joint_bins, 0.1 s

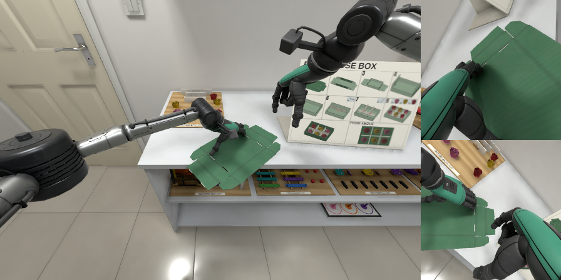R joints 107 56 -73 105 79 -87 38, 555 -200 967, -16 -4 -99, 97 18 -17, 53, tips 15 0 125, 16 92 125, 6 44 74, -10 40 66, -21 39 59. L joints 92 17 -86 74 70 -50 9, 629 -66 777, 4 2 -100, -64 77 -1, 96, tips 16 37 106, 21 -130 107, 4 -131 108, -13 -131 104, -31 -125 83. Torso joints 148. Base. Head 0 27. Camera 202 0 1192, 74 0 -67, 0 -100 0

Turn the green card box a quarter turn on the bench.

128 124 125 122 128 131 125 122 128 123 127 128 136 127 129 128 130 128 129 130 129 128 129 128 131 131 128 139 127 106 255 128 128 128 128 128 128 128 128 128 128 128 128 128 128 128 126 128 128 128 128 128
